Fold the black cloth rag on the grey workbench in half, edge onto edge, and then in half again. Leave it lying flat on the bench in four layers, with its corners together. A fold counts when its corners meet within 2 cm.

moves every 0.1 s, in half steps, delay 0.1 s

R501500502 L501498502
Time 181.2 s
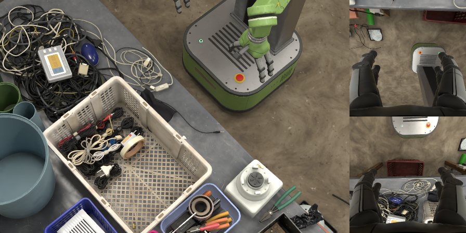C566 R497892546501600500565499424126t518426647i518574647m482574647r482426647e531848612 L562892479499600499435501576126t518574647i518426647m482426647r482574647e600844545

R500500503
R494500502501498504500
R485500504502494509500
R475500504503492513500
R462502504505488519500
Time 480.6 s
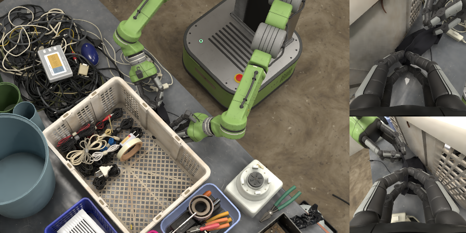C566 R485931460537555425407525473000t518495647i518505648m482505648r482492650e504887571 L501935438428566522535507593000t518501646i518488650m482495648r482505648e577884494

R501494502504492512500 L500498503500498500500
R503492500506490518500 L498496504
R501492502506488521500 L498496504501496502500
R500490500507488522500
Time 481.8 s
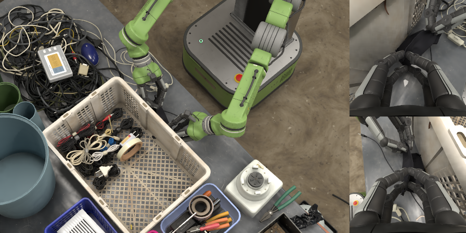C566 R486929460526577441412495453000t518495647i518505648m482505648r482492650e506880564 L500935438427565520530505595000t518501646i518488650m482495648r482505648e578885496

R497500500505492514500 L496500505501496502500
R494504499503494510500 L495500504501496502500
R492508499 L494500502501496502500
R489508499 L494502502504494502500
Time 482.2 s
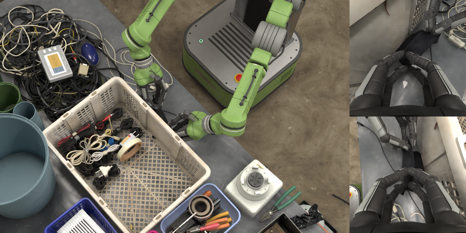C566 R485929460522581446416488447000t518495647i518505648m482505648r482492650e506878562 L499935439426564519528504596000t518501646i518488650m482495648r482505648e578885497

R489508499 L495504504
R493506501 L498502504501496502500
hold
hold
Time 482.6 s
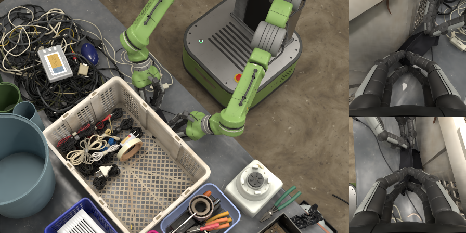C566 R483931459522581446416487447000t518495647i518505648m482505648r482492650e505877561 L498936439424563518525502597000t518501646i518488650m482495648r482505648e578886497

hold
hold
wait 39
R500500503498500501500
R500500503493500508500t500513493i500479488m500479488r500524486
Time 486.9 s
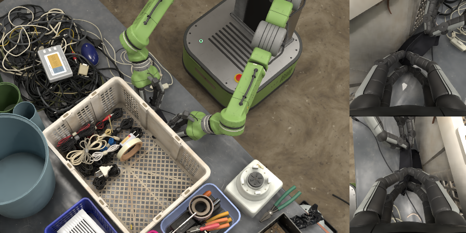C566 R483931459522581446416487447000t518495647i518505648m482505648r482492650e505877561 L498936439424563517524503597000t518501646i518488650m482495648r482505648e578886498

R497500502487500515500t500503497i500492494m500493494r500511493
R494502505480502520500t500492499i500507498m500507498r500496496
R491504505477506523500t500490500i500511499m500511499r500492498
R488506507478514520500t500491500m500511500r500491498
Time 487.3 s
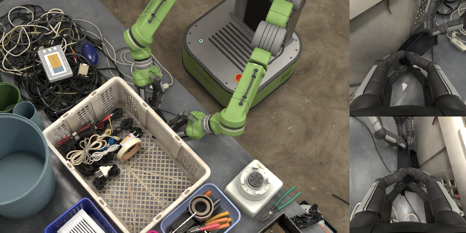C566 R482931459514578440418476449000t518493646i518506647m482507647r482492648e508882565 L498936439424563517524503597000t518501646i518488650m482495648r482505648e578886497

R485508507477520516500
R483510508476526508500i500503500m500503500r500497500
R485510509478528502500
R485506509482530496500m500499500
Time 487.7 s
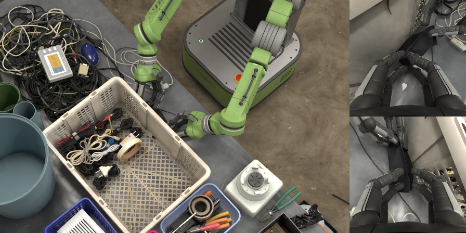C566 R478933459497569427416459465016t518484646i518516647m482517647r482483646e513892574 L498936439424563517524503597000t518501646i518488650m482495648r482505648e578886497

R483504508484530492500r500501500
R482504509484530489500
R481502512487526490500
R481494518494516492500
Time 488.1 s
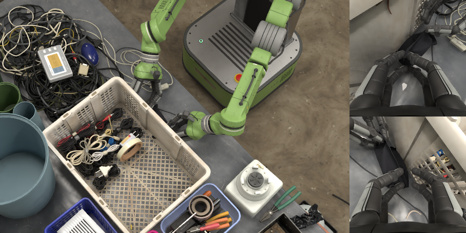C566 R475934461484560422409461488016t518484646i518516647m482516647r482484647e517896579 L498936439424563517524503597000t518501646i518488650m482495648r482505648e578886497

R481484525501506492500
R482476532509496488500
R486470534512490486500
R486466531512486486500
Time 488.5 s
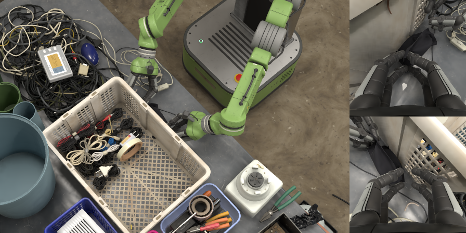C566 R471932465484561423406468494016t518484646i518516647m482516647r482484646e516896582 L498936439424563517524503597000t518501646i518488650m482495648r482505648e578886497

R490470526510486487500
R495480516505492491500
R499492508504496495500
R501498502
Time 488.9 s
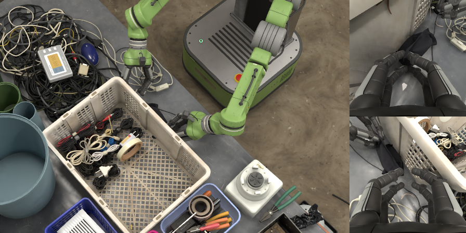C566 R469927470495567426404476485016t518484646i518516647m482516647r482484646e512893582 L498936439424563517524503597000t518501646i518488650m482495648r482505648e578886497

hold
hold
R502498503 L497500502504496499500
R508498507 L492500503507490499500
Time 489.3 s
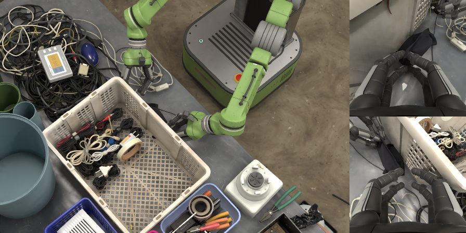C566 R469927470496568426404477484016t518484646i518516647m482516647r482484646e512892581 L498936439424563517524503597000t518501646i518488650m482495648r482505648e578886497

R515498509 L488502504513480500500
R520498510 L486504505518474501500
R524496512 L486504505518478501500
R524498512 L491502505511484501500
